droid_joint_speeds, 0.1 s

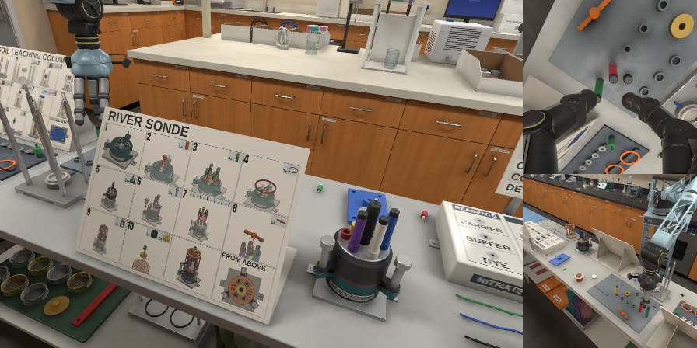R joints -34 60 -40 81 42 55 144, 835 138 148, 0 0 -100, -94 -33 1, 29, tips 0 -27 175, 30 125 157, 0 25 178, -30 125 157. Torso joints 604. Base. Camera 3 -413 480, 86 6 -51, 11 -99 6

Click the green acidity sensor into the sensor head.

[-0.01, 0.18, 0.07, -0.16, 0.04, -0.05, 0.11, 0.81, 0.000, 0.000, 0.000, 0.000, 0.000, 0.000, 0.000, 0.000, 0.000, 0.000, 0.000, 0.000, 0.000, 0.000, 0.000, 0.00]
